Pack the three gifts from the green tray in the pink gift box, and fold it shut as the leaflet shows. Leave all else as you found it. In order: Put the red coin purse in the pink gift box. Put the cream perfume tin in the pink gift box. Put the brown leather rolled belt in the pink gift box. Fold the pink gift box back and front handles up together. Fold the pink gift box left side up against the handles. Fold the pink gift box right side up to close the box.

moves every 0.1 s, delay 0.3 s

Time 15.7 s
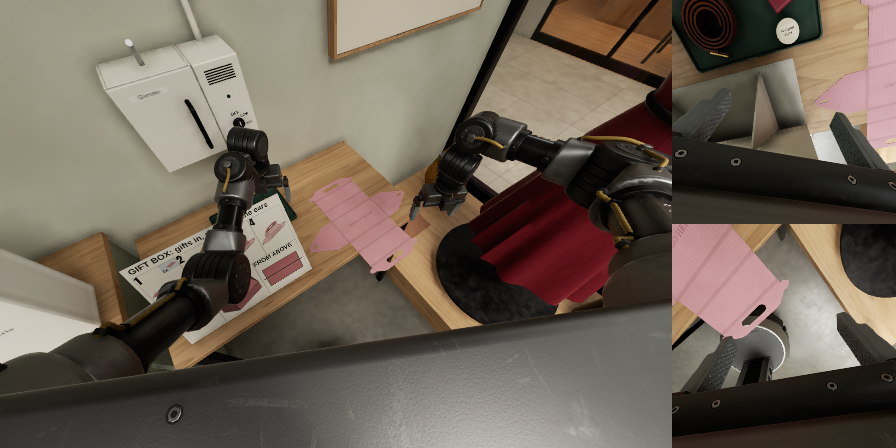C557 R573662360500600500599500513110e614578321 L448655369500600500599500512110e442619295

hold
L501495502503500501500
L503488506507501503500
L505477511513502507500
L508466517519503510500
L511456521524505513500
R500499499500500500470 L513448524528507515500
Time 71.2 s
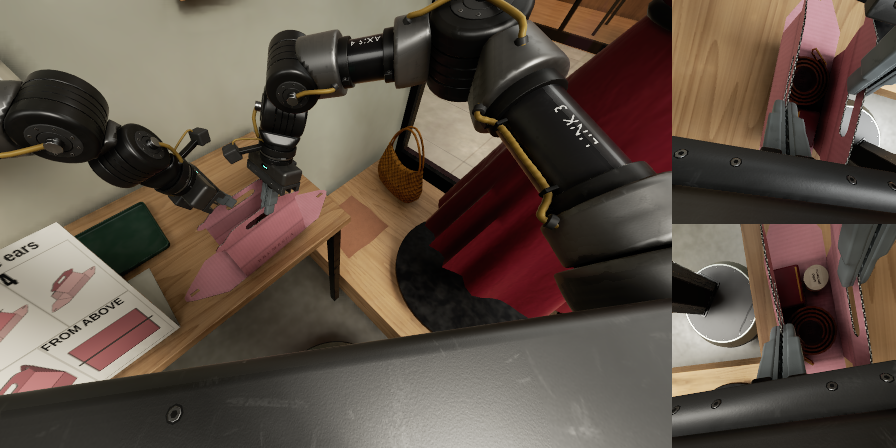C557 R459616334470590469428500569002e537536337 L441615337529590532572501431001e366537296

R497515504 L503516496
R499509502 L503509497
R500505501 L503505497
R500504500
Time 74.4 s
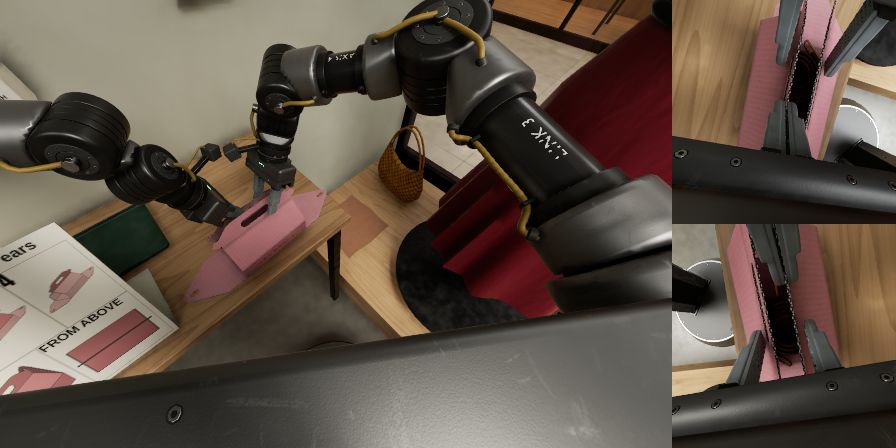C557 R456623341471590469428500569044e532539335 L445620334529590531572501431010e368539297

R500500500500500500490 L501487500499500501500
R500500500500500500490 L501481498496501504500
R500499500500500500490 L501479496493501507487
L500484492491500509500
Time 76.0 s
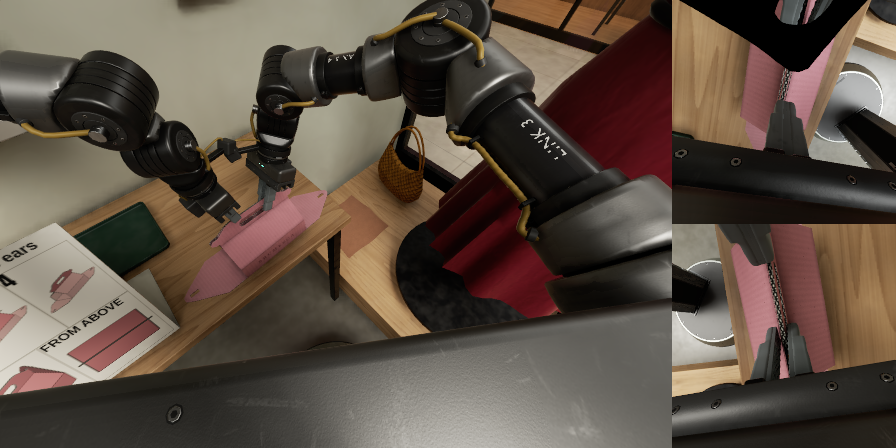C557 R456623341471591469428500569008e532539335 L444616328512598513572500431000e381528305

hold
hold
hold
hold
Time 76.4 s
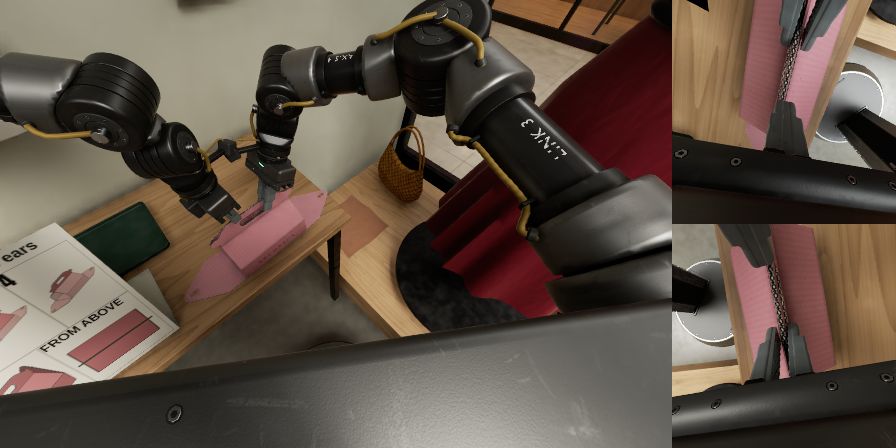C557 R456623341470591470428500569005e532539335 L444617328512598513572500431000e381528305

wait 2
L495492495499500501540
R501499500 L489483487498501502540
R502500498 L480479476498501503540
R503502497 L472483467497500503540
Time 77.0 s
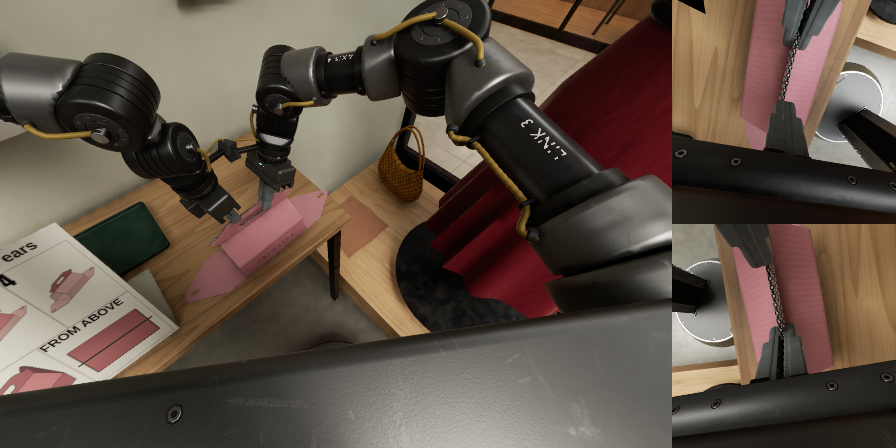C557 R456623341470591470428500569004e532539334 L443615326511599512572500431000e381527304

L467492464496500503540
L465503463496500504540e474498475
R501503499 L467518466496500504540
L470530470496500504540e484511488
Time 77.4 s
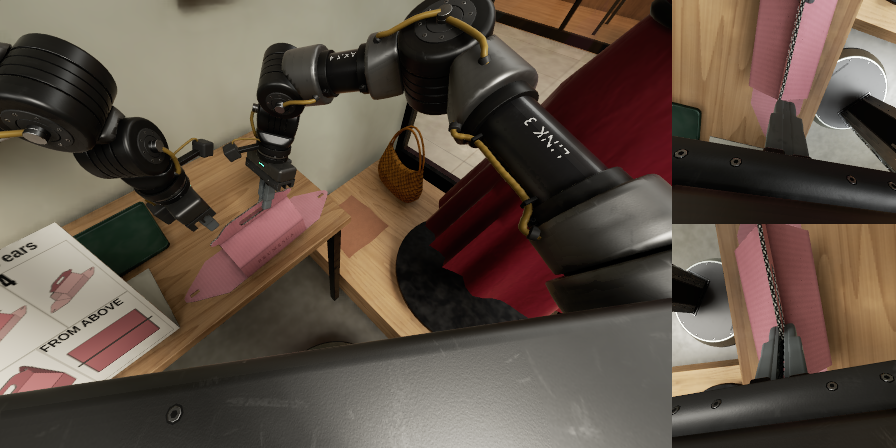C557 R456622341470591470428499569004e533539335 L433609315507599509572501430000e372522296

L475540475496500503540
L479544479496500503534e491528500
L485549484497500502500
L489548490498500502500
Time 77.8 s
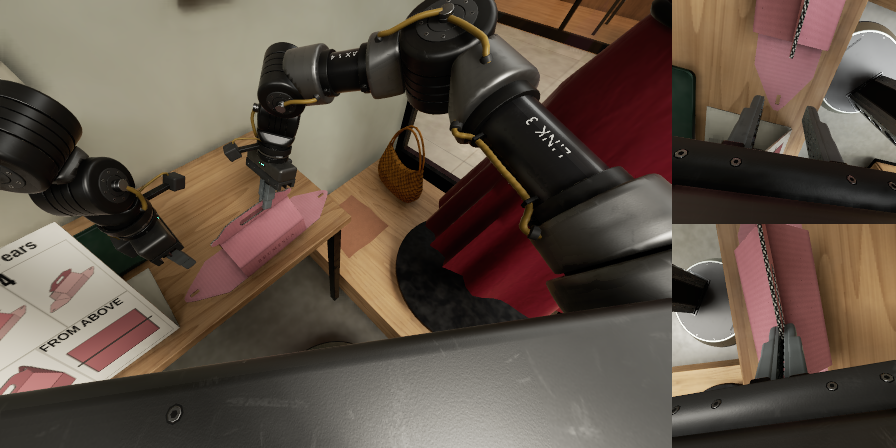C557 R457622341470591470428499569004e533539335 L421620303502600503571501430058e365527290

L493541495
L496529499
L499516500
hold
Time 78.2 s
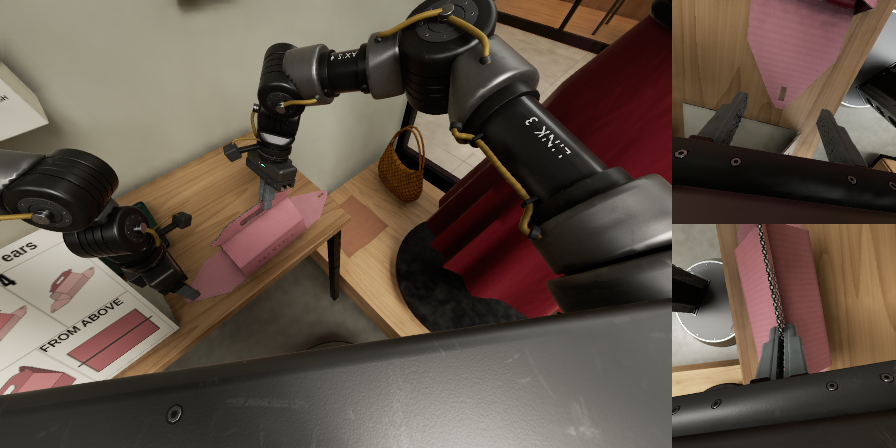C557 R457622340470591470428500569004e533539335 L416639298500600500572500430078e363542291

hold
hold
hold
L501506500
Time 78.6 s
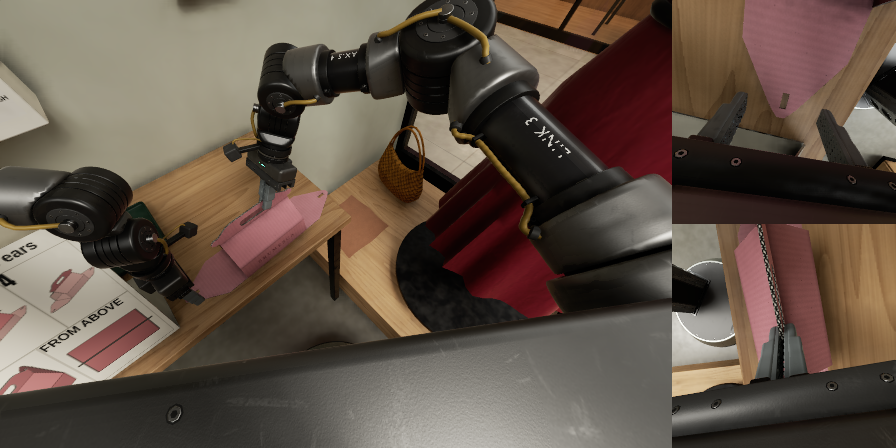C557 R457622341470591470428499569004e533539335 L415643298500600500572500430078e362546292

R501504499 L502511499
L502514499
L501513500
R501504500 L501511500
L501509500
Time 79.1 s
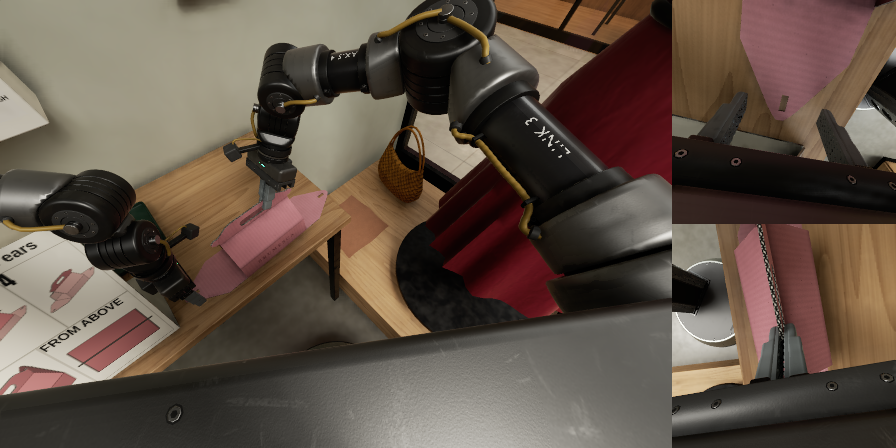C557 R457622341470591470428499569004e533539335 L416646297500600500572500430078e363549293

L500506500
L500505499
L500503500
L501503500
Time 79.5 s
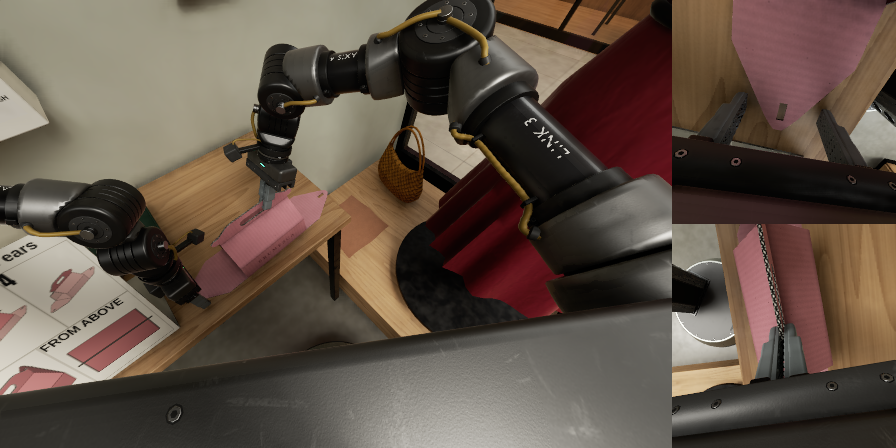C557 R457623341470591470428499569004e533539335 L416651298500600500572500430078e363552293

L501503500500500500474
hold
hold
hold
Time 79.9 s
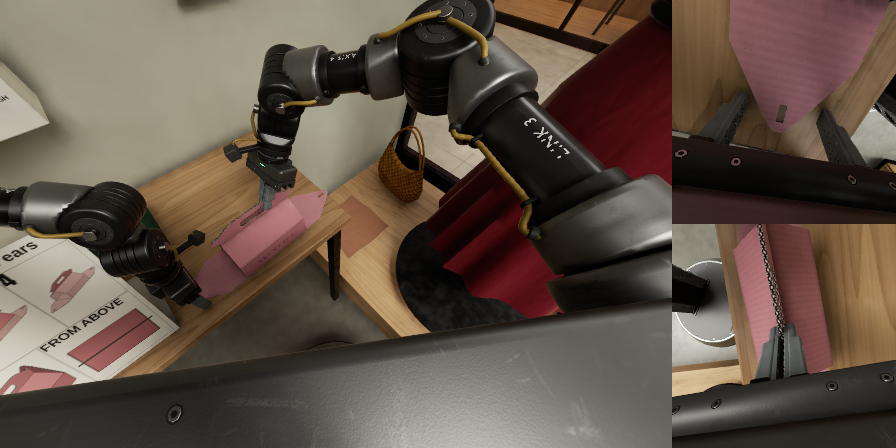C557 R457623341470591470428499569004e533539335 L416651297500600500571500430077e363553293

hold
hold
L501501502
L501496502501500500494
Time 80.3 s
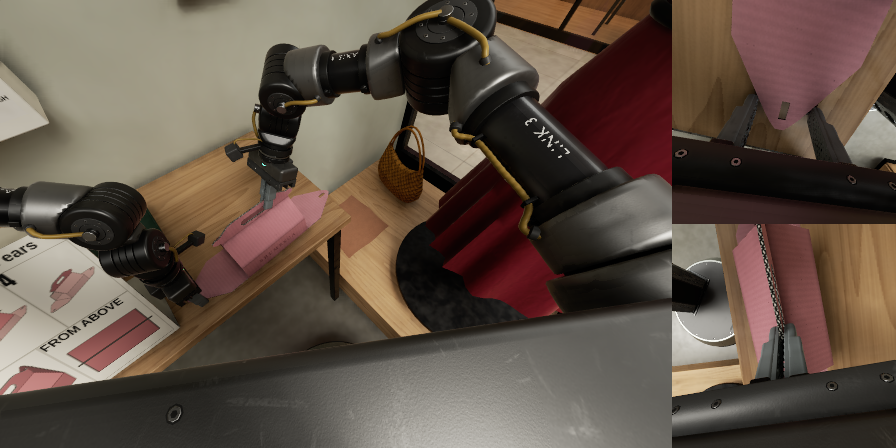C557 R457623341470591470428499569004e533539335 L416651297500600500572500430056e363553293

L501490503
L503483504
R500503497500500500500 L505479506
L507477508
L509478509501500499507
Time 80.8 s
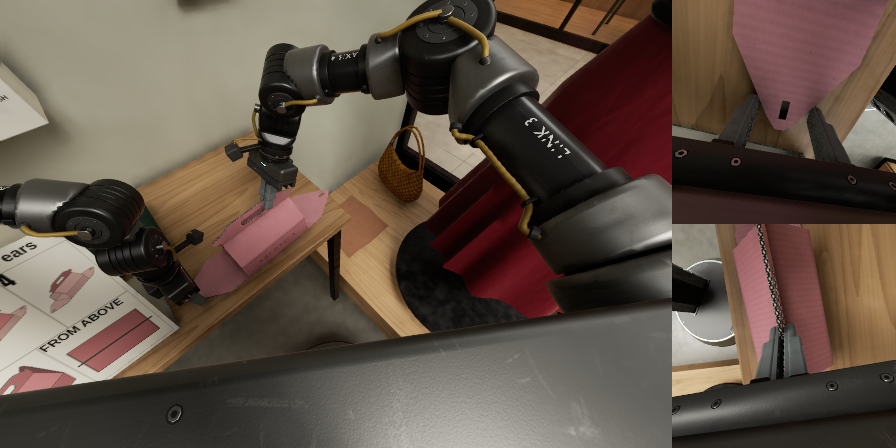C557 R457623341470591470428500570004e533539335 L416646297499600500572500430054e363550293

L510479511
L511483512
L512486513
L512490514
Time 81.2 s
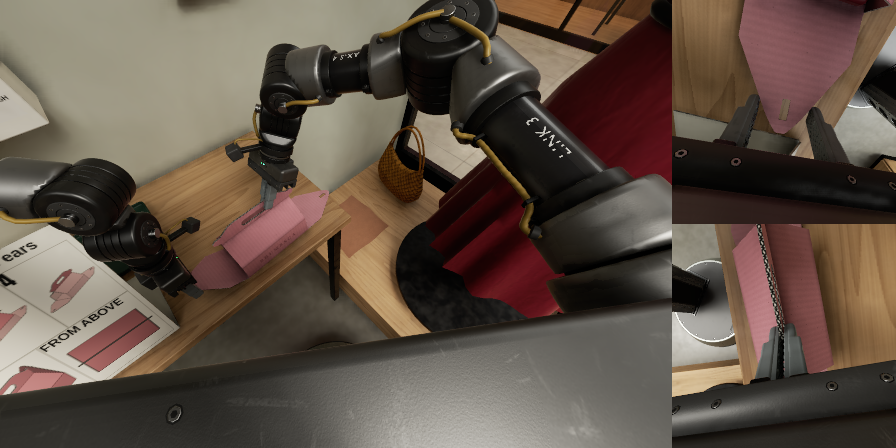C557 R457623341470591470428499570004e534539336 L418639299499600499572500430053e365543294

L513492514
L514495515
L514497516
L513499516500499499514
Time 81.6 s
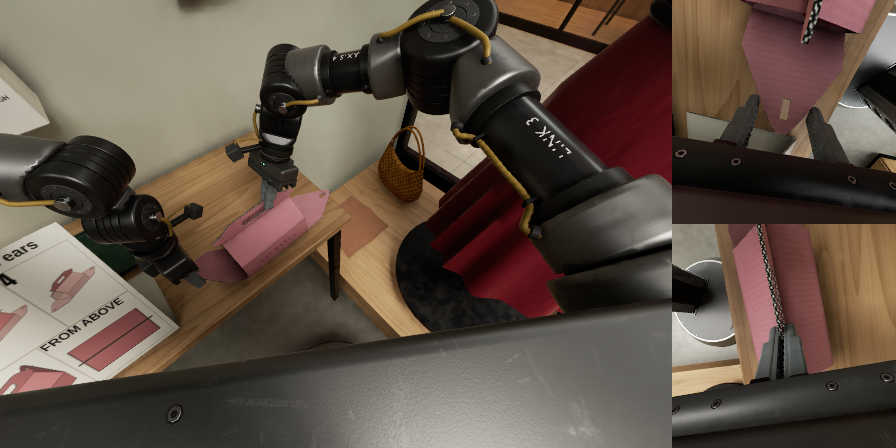C557 R457623341470591471429499570004e534539336 L421633303499600499571500430052e368538297

L512499514500499500505
L512499513
L511499511
L509500510
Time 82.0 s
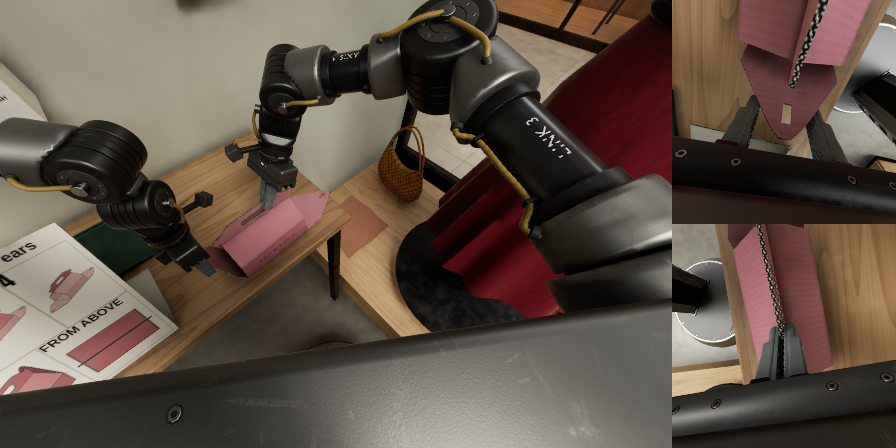C557 R457623341470591470428499570004e533539335 L427631309500600499572500431063e373537301

L507501508
L506501507e507497505
L507500508501500499500
L508500509
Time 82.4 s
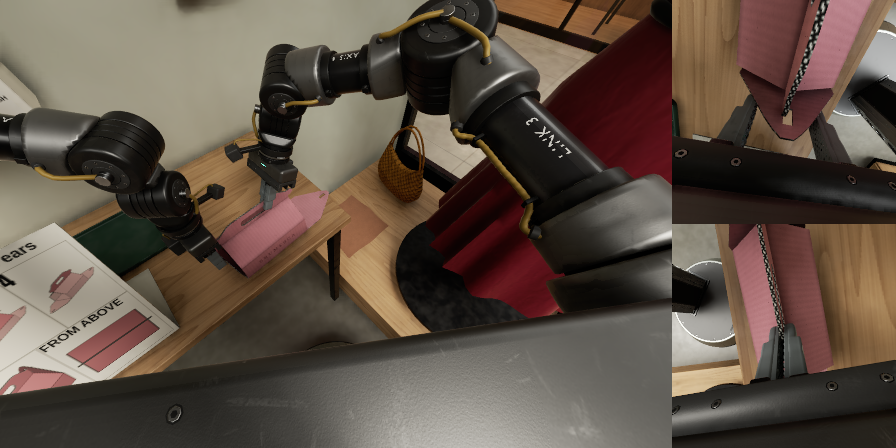C557 R457623341470591470428499570004e534539336 L430631312499600499572500430056e377537304

L508500509
hold
hold
hold
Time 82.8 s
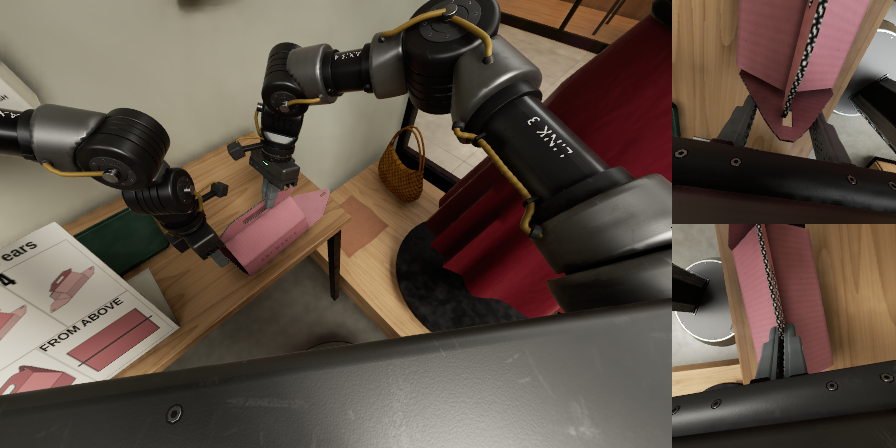C557 R458623342470591470428499570004e534539336 L431631313499600499571500430056e378535305

L502500503
L498500500
R497503492 L498500499
R500503491
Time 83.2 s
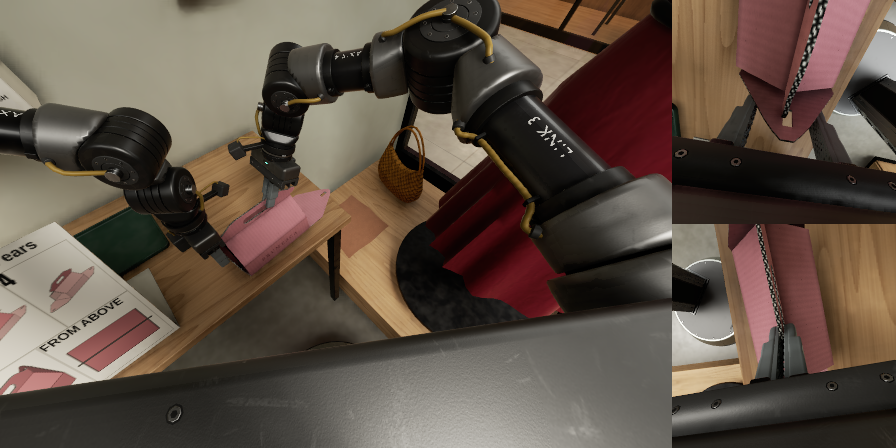C557 R458622342470591470428499570004e534539335 L431631313499600499571500430056e378535305

R502502491
R503502491
R503502491
R503503491
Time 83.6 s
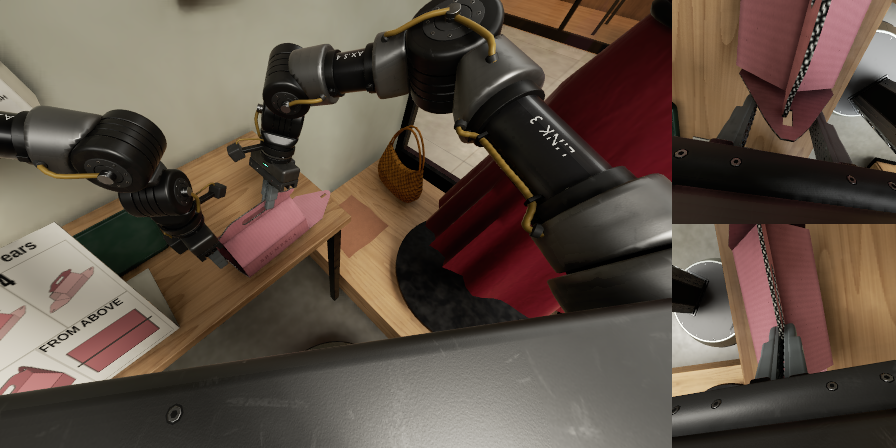C557 R459622341469591471429499571004e536539336 L431631313500600500571500430056e377536304

L501500502
L502500503
R499503498 L503500504
R498503500 L504500504
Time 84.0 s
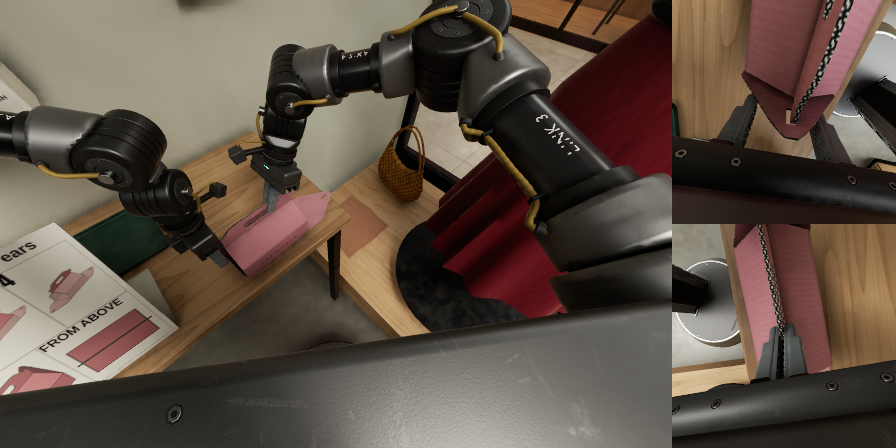C557 R459622339470591471429499570004e537539336 L431631313500600500571500430056e377536304

R497503500 L504500504
R496503501 L503500503
hold
L501500502
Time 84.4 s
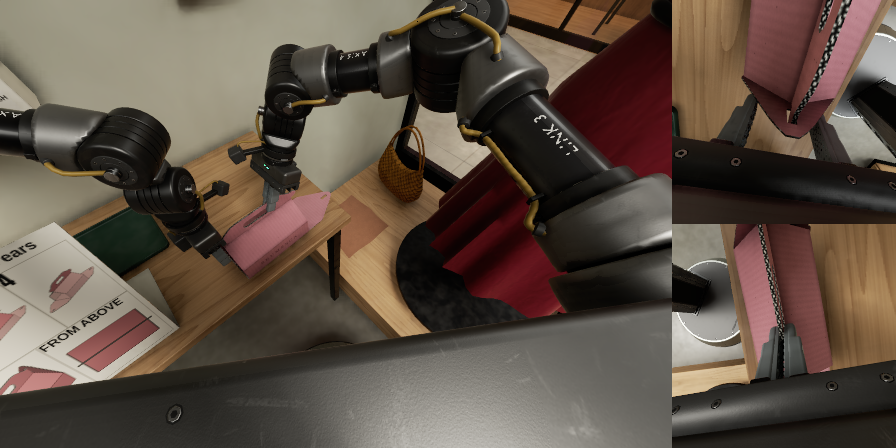C557 R459622339470591470429500570004e536539336 L433631315500600500572500430056e379536306

hold
hold
hold
R499503498500500500514
R499503498500500500510
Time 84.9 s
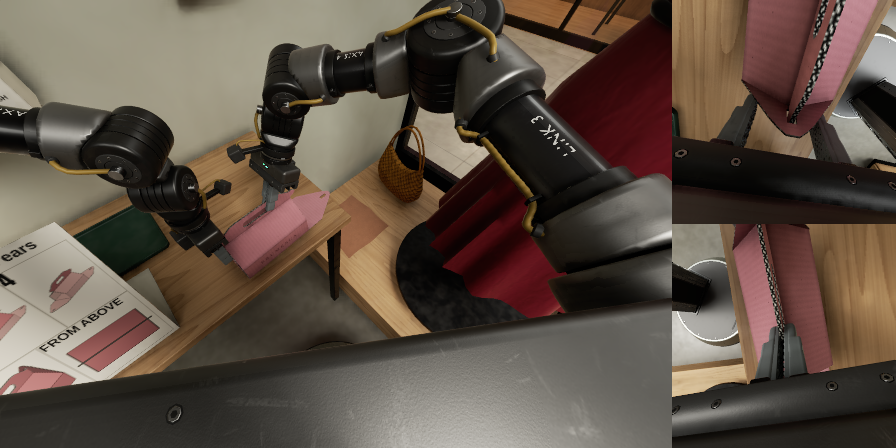C557 R459622340470591470428500570004e535539336 L433631315500600500572500430056e379536306

R499502499
hold
R504500504501500499540 L501496497500500500506
R511500511503500497540 L504489494
R520500520505500495540 L505481495500499500500
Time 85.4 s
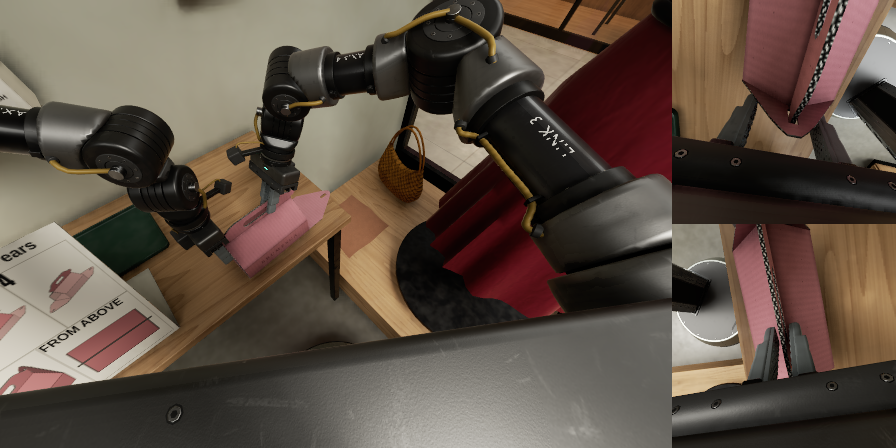C557 R458623339470591470428500570014e535539336 L433631315500600500572500430056e380536306

R529500530508500492540 L506476499
R536502536510499490540 L508478505
R537506538511499489534 L513486512
R535514538511500490500 L516494517
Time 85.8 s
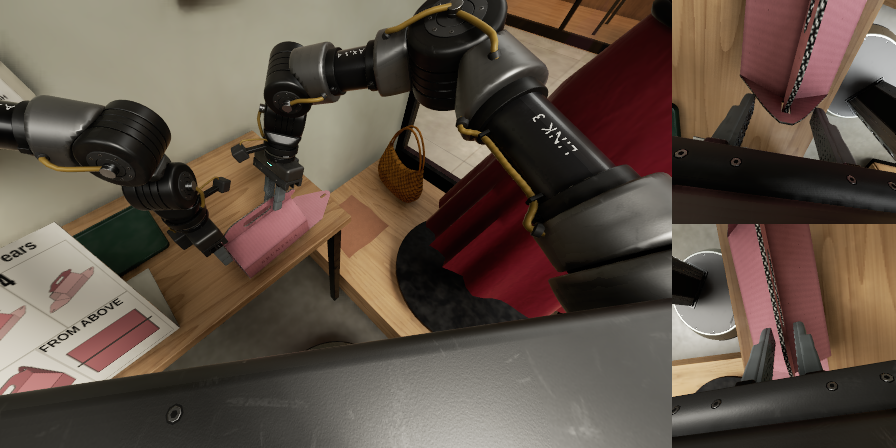C557 R464623345475593474428500570036e536536336 L434626313500600500572500431062e380530305

R531523535510500491500 L518502519
R528532530509500492500 L516507517500500500468e519502513
R524537524508500493500 L513509514
R518534518506500494500e494526501 L508508509501500500460
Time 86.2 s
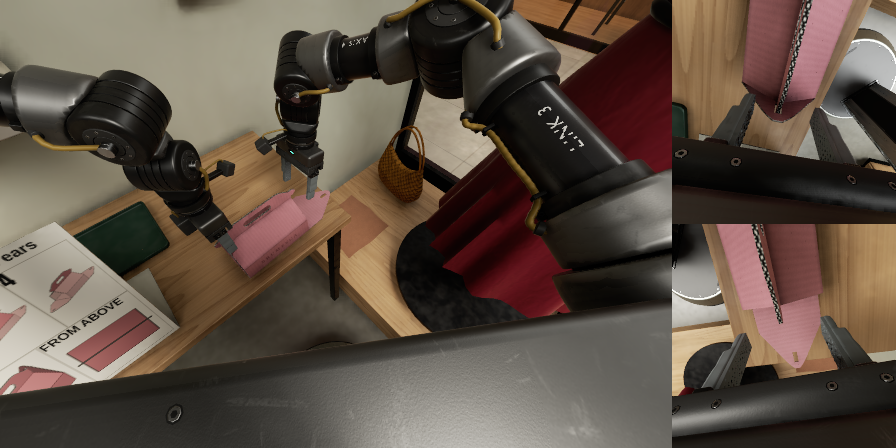C557 R479627361489599489428500569078e535535335 L440621319500600500572500431062e386528309

R512527512504500496500 L504507504500500500464
R506516507503500498500 L501503502
R502507503502500499500
hold
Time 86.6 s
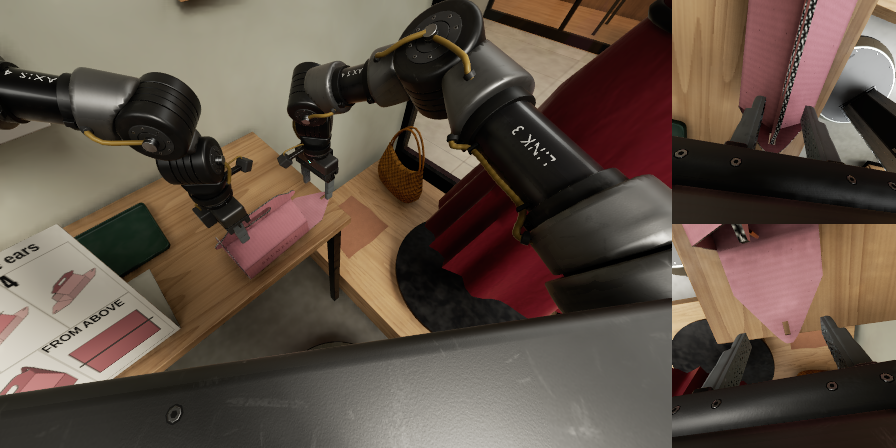C557 R488641370498600498428500569078e533545335 L445625324500600500572500431026e391531312

hold
L500500500500500500488
hold
hold
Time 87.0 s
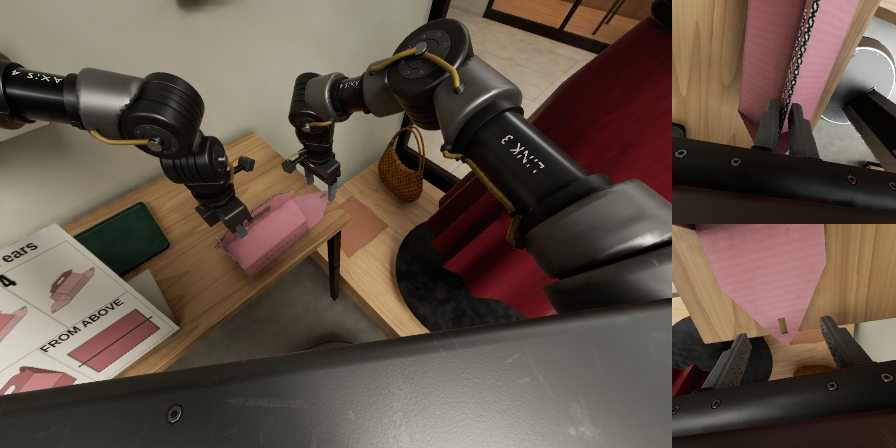C557 R489644371500600500427500569078e532546336 L445625324500600500572500431012e391531312

hold
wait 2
R500505501e500509500
R499510501500499500500
R499513500
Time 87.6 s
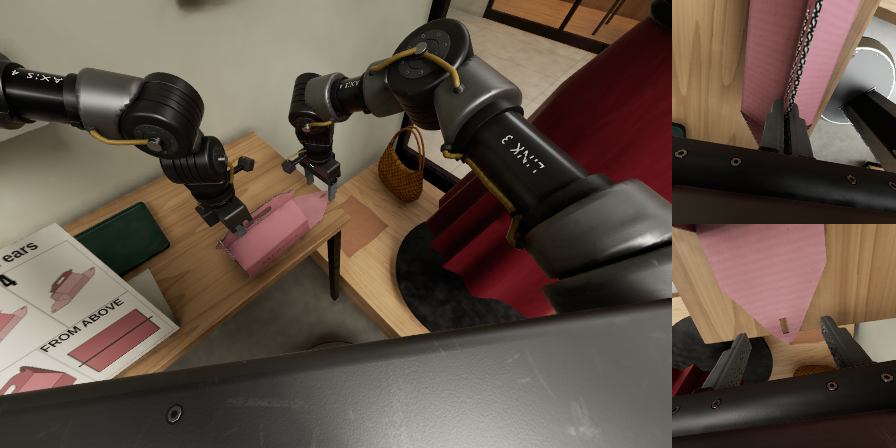C557 R489644371500600500427500569078e532546336 L445625324500600500572500431004e391531312

R500512500e499514499
R501511500
R501509501
R500507501
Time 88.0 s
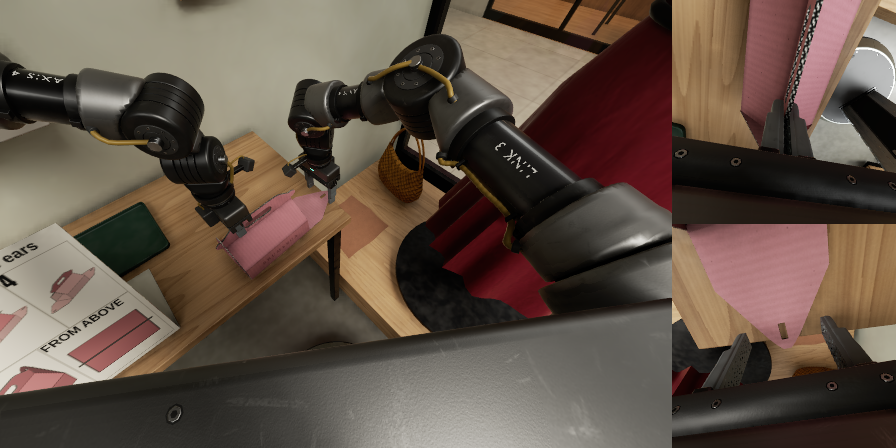C557 R488649371500600500427500568078e532552335 L445626324500600500572500431004e391531312

R500505500
hold
R500503499
R500503499500500500474
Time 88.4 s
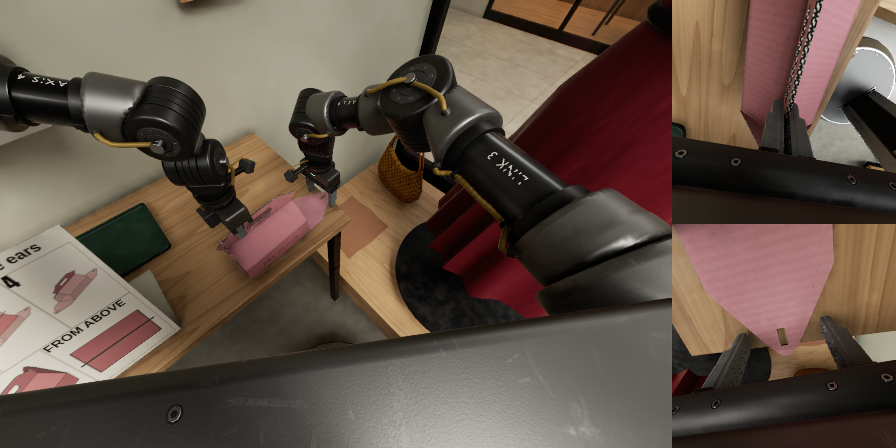C557 R489653371500600500427500568078e531555335 L445626324500600500572500431004e391532312

hold
hold
hold
hold
hold
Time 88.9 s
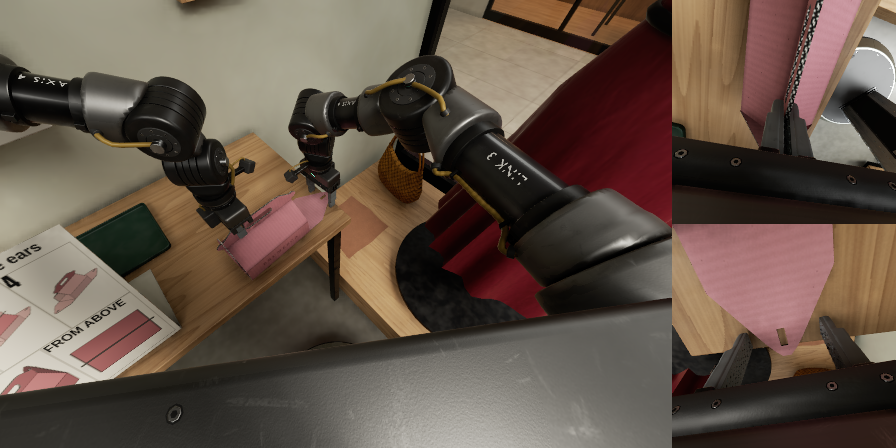C557 R489653372500600500427500568057e531555336 L445626324500600500573500431004e391532313

R498501499
R498496499499500500497
R497490498
R496483498
R495479496
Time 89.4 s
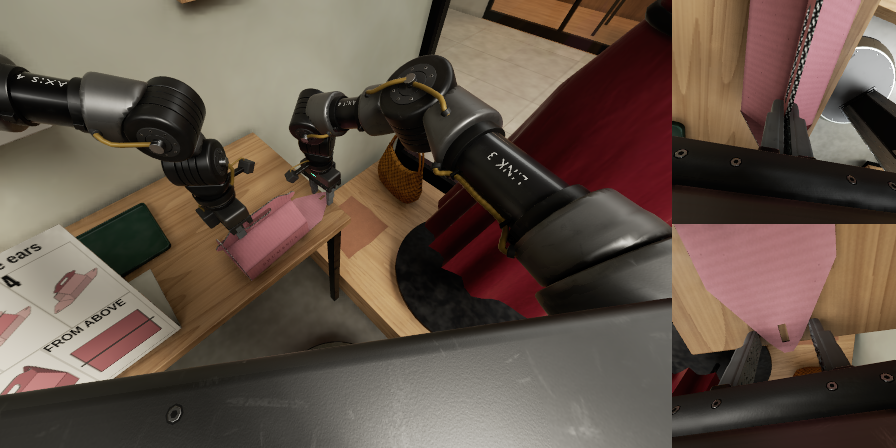C557 R489652372501600500427500569053e531555335 L444626324500600500572500431004e391532312

R493477494
R492479492
R490480490
R489483488
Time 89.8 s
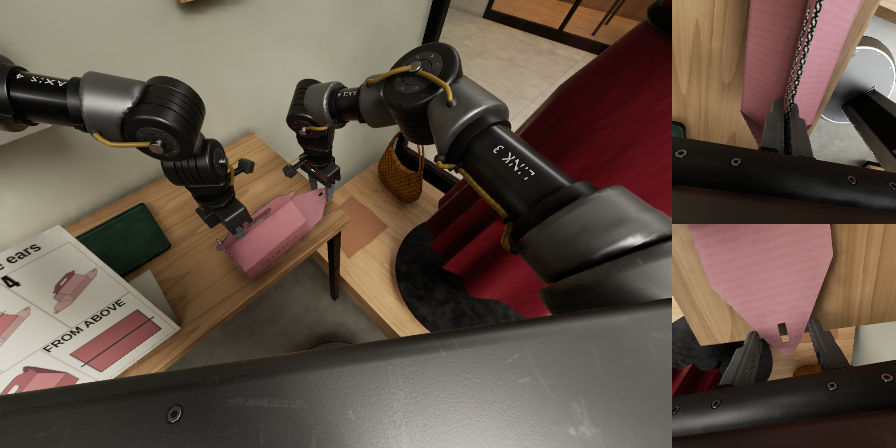C557 R489646371501600500427501569052e532549336 L444626324500600500573500431004e391532312

R488486487
R488490487
R487493486
R486496485
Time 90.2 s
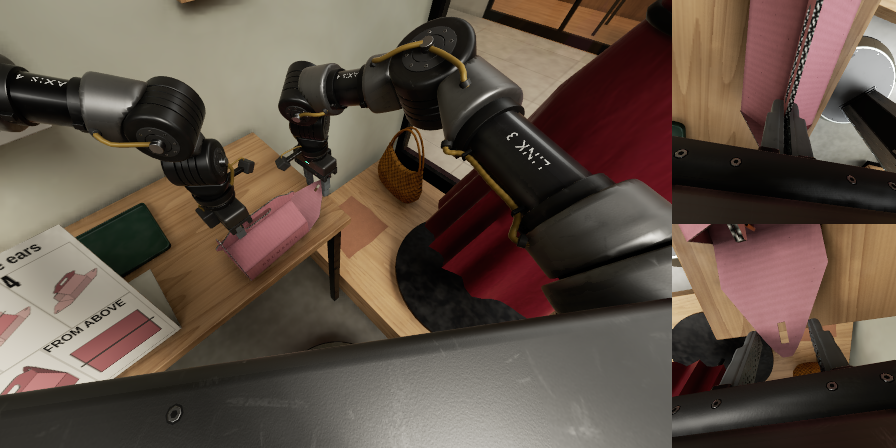C557 R486637368501600501427500569052e532544335 L444626324500600500573500431004e391532312

R485499484
R485500484499499501504
R486499486
R487499487
